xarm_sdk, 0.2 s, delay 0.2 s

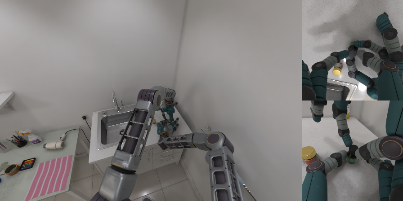R 868 287 36, 90 28 -34, 34 -93 13, 31, tips 0 -31 231, 37 125 232, 0 28 233, -37 124 232. L 876 291 76, 2 3 -100, -50 -87 -3, 25, tips 0 29 230, 37 -162 209, 0 -24 232, -37 -162 208. Camera 55 43 1057, 67 35 -65, 46 -89 0
right.set_servo_cartesian([867.6, 287.5, 36.0, 159.1, -68.7, 39.4])
right.set_gripper_position(132)
right.move_thumb(0.0, -31.2, 231.0)
right.move_index(36.8, 124.7, 231.9)
right.move_middle(0.0, 28.3, 233.3)
right.move_ring(-36.8, 123.7, 232.5)
left.set_servo_cartesian([875.8, 290.9, 76.5, -178.0, -0.2, -29.9])
left.set_gripper_position(105)
left.move_thumb(0.0, 28.8, 230.4)
left.move_index(36.8, -162.2, 208.5)
left.move_middle(0.0, -24.3, 232.3)
left.move_ring(-36.8, -162.4, 208.4)

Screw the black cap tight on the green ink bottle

right.set_servo_cartesian([867.8, 287.6, 35.9, 159.2, -68.7, 39.4])
right.set_gripper_position(70)
right.move_thumb(0.0, -7.2, 222.1)
right.move_index(36.9, 124.2, 232.1)
right.move_middle(0.0, -6.5, 219.1)
right.move_ring(-36.9, 123.8, 232.4)
left.set_servo_cartesian([875.9, 290.7, 76.6, -178.0, -0.2, -30.2])
left.set_gripper_position(29)
left.move_thumb(0.0, 9.1, 223.5)
left.move_index(36.9, -153.9, 214.7)
left.move_middle(0.0, 4.8, 221.0)
left.move_ring(-36.9, -155.8, 213.6)
